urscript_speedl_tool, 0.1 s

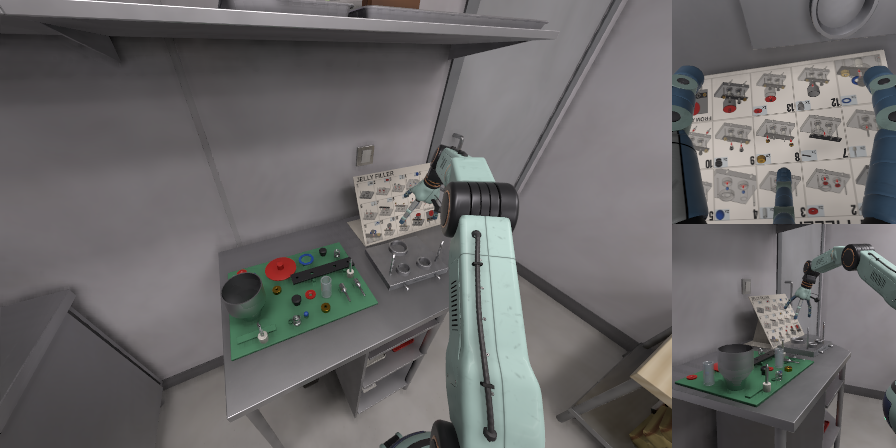R 312 489 743, -10 94 31, -95 -19 25, 142, tips 0 -83 147, 71 41 147, -71 41 147. Base. Camera 665, 0 60 80, 100 0 0

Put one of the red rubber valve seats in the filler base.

speedl(in_tool([0.096, 0.006, -0.034, 0.18, 0.10, 0.59]), a=5)
rq_move(0)
set_thumb([0.000, 0.000, 0.000])
set_index([0.000, 0.000, 0.000])
set_middle([0.000, 0.000, 0.000])
set_base([0.000, 0.000, 0.00])
